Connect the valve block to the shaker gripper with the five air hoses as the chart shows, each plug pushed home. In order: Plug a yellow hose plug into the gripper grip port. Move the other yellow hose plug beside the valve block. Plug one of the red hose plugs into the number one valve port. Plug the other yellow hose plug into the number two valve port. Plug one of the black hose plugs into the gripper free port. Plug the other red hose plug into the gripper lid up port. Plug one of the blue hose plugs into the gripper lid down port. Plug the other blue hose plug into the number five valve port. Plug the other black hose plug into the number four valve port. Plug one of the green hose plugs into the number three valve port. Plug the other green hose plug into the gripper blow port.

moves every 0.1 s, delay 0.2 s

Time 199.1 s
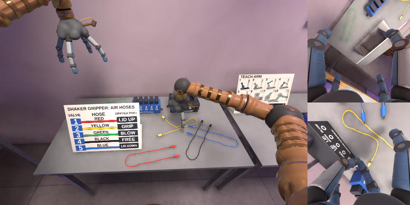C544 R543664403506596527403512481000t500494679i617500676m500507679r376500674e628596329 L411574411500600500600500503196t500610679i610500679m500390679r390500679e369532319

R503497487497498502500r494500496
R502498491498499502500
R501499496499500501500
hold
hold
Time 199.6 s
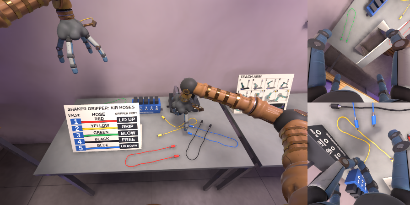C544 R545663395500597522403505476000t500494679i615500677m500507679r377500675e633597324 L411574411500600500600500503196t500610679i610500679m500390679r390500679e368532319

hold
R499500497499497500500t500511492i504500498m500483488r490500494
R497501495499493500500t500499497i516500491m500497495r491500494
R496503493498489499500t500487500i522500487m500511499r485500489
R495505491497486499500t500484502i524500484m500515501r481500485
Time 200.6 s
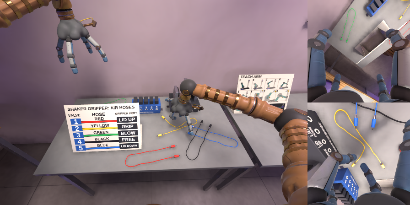C544 R541666391496599516413505451024t500478679i645500658m500521679r355500658e633597325 L411574411500600500600500503196t500610679i610500679m500390679r390500679e368532319

R492505491497484499500
R492505491497485499500
R492505491497485499500
R492506491497485500500
R492506491498485500500
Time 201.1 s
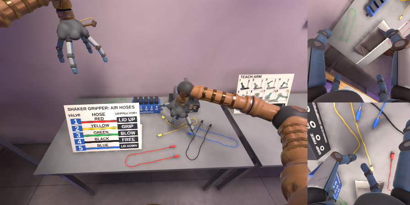C544 R537669386494599509432503427025t500478679i646500658m500522679r354500658e631595327 L411574411500600500600500503196t500610679i610500679m500390679r390500679e369532319

R491506490498485499500
R490506491498485499500
R489506491499485499500
R489506490500485499500e490497509
R488506489500485499500
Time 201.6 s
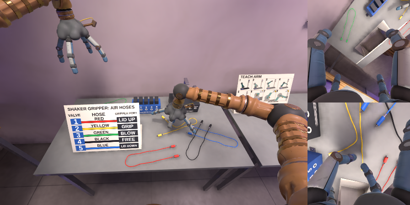C544 R531673381494600503457500410025t500478679i646500658m500522679r354500658e628595330 L411574411500600500600500503196t500610679i610500679m500390679r390500679e368532319

R487506490500485499500
R487507491500485498500
R487508492500485498500
R485508492499485499500
R484509492499485499500
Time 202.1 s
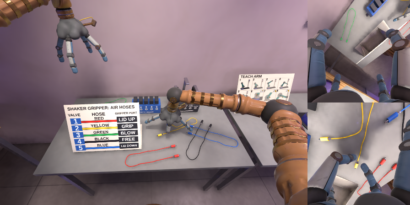C544 R525676376497600501485500401025t500478679i646500658m500522679r354500657e622593334 L411573411500600500600500503196t500610679i610500679m500390679r390500679e369532319

R482510491500486499500
R481510492500488500500
R484509494500491500500
R489507496501494500500
R495503497501497501500
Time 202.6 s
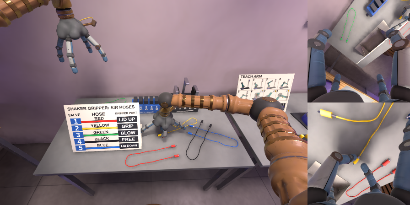C544 R515682372498600499513499401025t500478679i646500658m500522679r354500657e614595339 L411573411500600500600500503196t500610679i610500679m500390679r390500679e369532319

R499500498500499501500
hold
hold
hold
R501500499
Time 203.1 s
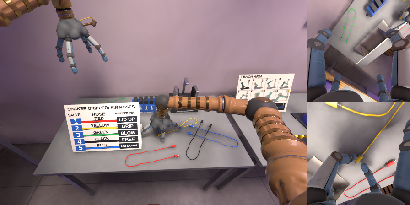C544 R512684371498600499519500402025t500478679i646500658m500522679r354500657e611596340 L411573411500600500600500503196t500610679i610500679m500390679r390500679e369532319

R501502498
R501503498500499500500
R502504499e498499501
R502505499501498500500
R501505498
R500505498500499500500
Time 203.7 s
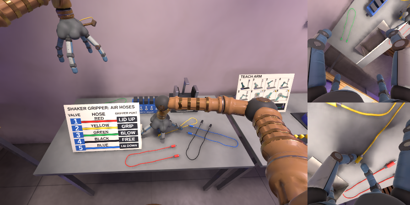C544 R512686371498600499519499402025t500478679i646500658m500522679r354500657e611596340 L411573411500600500600500503196t500610679i610500679m500390679r390500679e369532319

R501504498500499500500
R501504498
R501505499
R501499499t500499500
hold
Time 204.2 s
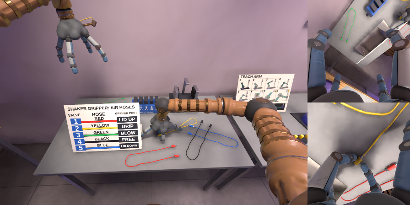C544 R512688371498600500522500402024t500478679i646500658m500522679r354500657e611597340 L411574411500600500600500503196t500610679i610500679m500390679r390500679e369532319

hold
hold
hold
hold
Rt500504500m500496500
Rt500505500m500495500
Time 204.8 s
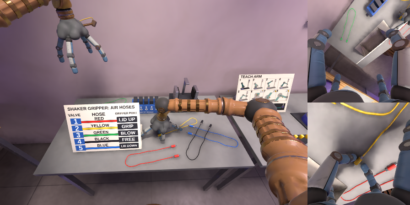C544 R512688370498600500522500402026t500477679i646500658m500522679r354500657e611597340 L411574411500600500600500503196t500610679i610500679m500390679r390500679e369532319

Rt500505500m500495500
Rt500505500m500495500
Rt500505500m500495500
Rt500503499m500496498r501500501
R501500500t500505497i496500503m500491495r507500506
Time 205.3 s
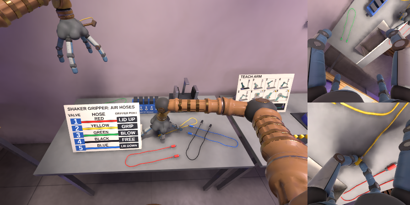C544 R512688370498600500522500402013t500484679i646500658m500516679r354500657e611597340 L411574411500600500600500503196t500610679i610500679m500390679r390500679e369532319

Rt500506497i492500507m500491495
R501500499i492500506r508500506
Rt500505497i492500506r508500506
R501501499i492500506r508500506
Ri492500505r508500505
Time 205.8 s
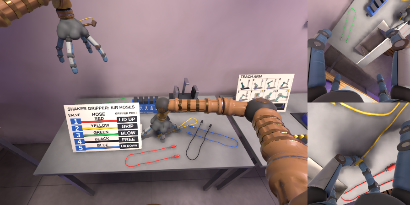C544 R512688371498600500522500402008t500486679i638500664m500514678r362500664e611597340 L411574411500600500600500503196t500610679i610500679m500390679r390500679e369532319

Ri492500505r508500505
R500500499i492500505r508500505
Ri492500505r508500505
Ri492500504r509500505
hold
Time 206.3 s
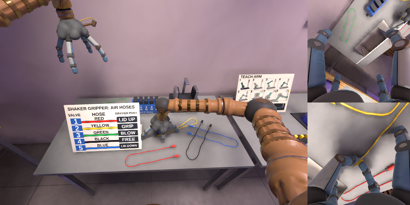C544 R512688371498600500522500402008t500486678i625500673m500514678r376500673e611597340 L411574411500600500600500503196t500610679i610500679m500390679r390500679e369532319

hold
R501501499i496500502r502500501
hold
R501500499
hold
hold
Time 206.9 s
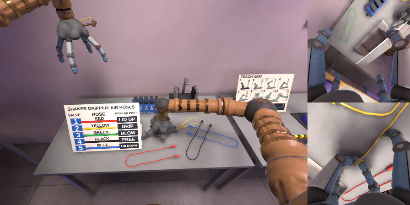C544 R512688371498600500522500402008t500486678i616500677m500514678r382500677e611597340 L411574411500600500600500503196t500610679i610500679m500390679r390500679e369532319

hold
R504494500500502500500
R507489501500504500500
R510484502500507501500
R512481503500510502500
R513480504501513502500
R514483504502515503500
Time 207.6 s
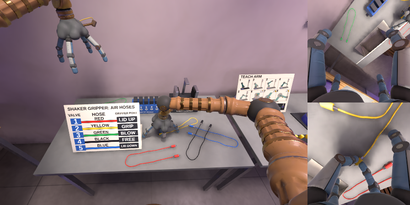C544 R516683372498600500513500401008t500486678i616500677m500514678r383500677e616595338 L411574411500600500600500503196t500610679i610500679m500390679r390500679e369532319

R514485505502515503500
R513486505502515503500
R512487506502516503500
R513488507501516503500e512499492
R513489508501515503500
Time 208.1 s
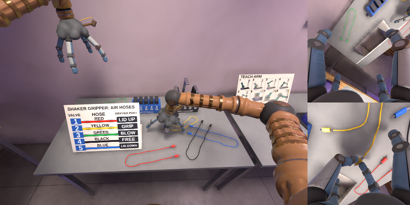C544 R522675375493600504488504401008t500486678i616500677m500514678r383500677e623595333 L411574411500600500600500503196t500610679i610500679m500390679r390500679e369532319

R512490509502515503500
R510490511503515503500
R508491512503515503500
R507491512504515502500
R507491513505515500500
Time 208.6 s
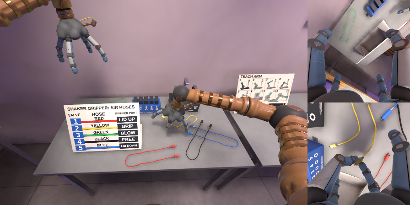C544 R528669380489599511458505409008t500486678i616500677m500514678r383500677e630595328 L411573411500600500600500503196t500610679i610500679m500390679r390500679e369532319

R507491513505515500500
R507491514505515500500
R507491515506516500500
R507491515506516500500e496498504
R506492516506515500500m502493497r501500500
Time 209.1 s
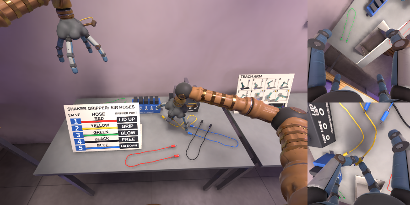C544 R532664389492597522433511426008t500486678i616500677m499514678r383500677e631596327 L411573411500600500600500503196t500610679i610500679m500390679r390500679e369532319

R504492517506515500500
R504494517505515500500
R505495517506515499500
R504497518506515499500
R503498518506514500500m500493496r501500500
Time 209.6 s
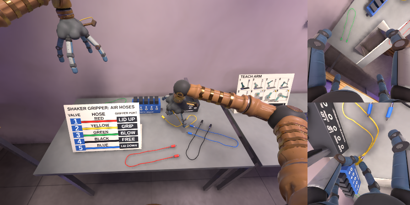C544 R535660399500595533415517451008t500486678i616500677m501513678r384500677e628596329 L411573411500600500600500503196t500610679i610500679m500390679r390500679e369532319

R503499519505512500500
R502500520504510499500
R499502521503508498500e481497513
R497503522502507498500
R496504524502507498500
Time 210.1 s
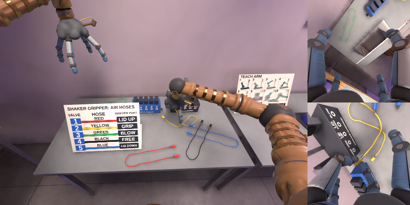C544 R537660410510591540405521476007t500486678i616500677m500513678r385500677e622598333 L411573411500600500600500503196t500610679i610500679m500390679r390500679e369532319

R495505525502506498500i501500499r498500499
R496504520502505498500m499498499r499500500
R502498492500499501500t500495503i530500480m499505503r470500481
R504495483t500498501i527500483m500501500r474500484
Rt500502499i511500494m500497498r490500494
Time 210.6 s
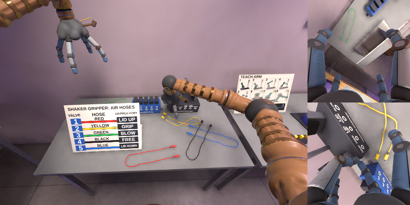C544 R535663423519590540404525488000t500490676i616500677m500508675r384500676e611597340 L411574410500600500600500503196t500610679i610500679m500390679r390500679e369532319

Ri493500505m500495497r508500505
Ri492500506r508500506
R501500499499499500500r504500503
R502499496499496500500t500498501i503500498m500503501r496500498
R504499492498492500500t500493502i510500492m500509503r489500492
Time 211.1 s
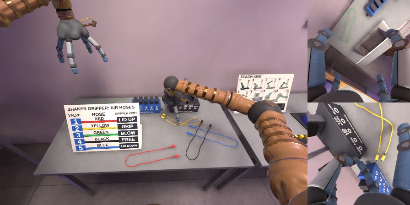C544 R536662420516590540404524485000t500490676i632500668m500507675r368500668e615598338 L411574411500600500600500503196t500610679i610500679m500390679r390500679e369532319

R505499489496489500500t500491503i513500490m500512504r487500490
R505499488495486501500i510500492
R506500489494485501500r495500495
R505501490494485501500r498500498e511494495
R505501491494486501500
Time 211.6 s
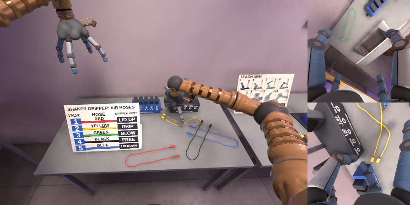C544 R537662416510592537408522468017t500481679i644500659m500518678r356500659e620597335 L411574410500600500600500503196t500610679i610500679m500390679r390500679e368532319

R505501490494486501500
R505501490495485501500
R505501491495485501500
R505502492494486501500
R506502492494486501500
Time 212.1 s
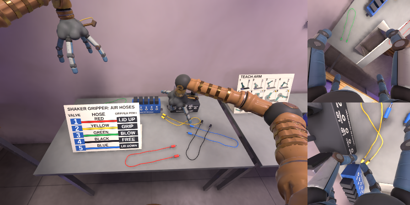C544 R540663410498596527423516438019t500480679i646500658m500519679r354500657e627594330 L411574411500600500600500503196t500610679i610500679m500390679r390500679e369532319

R506502493494486500500
R505503494495486499500
R505506494495485498500e497495503
R506510493495485498500
R506513493495486497500
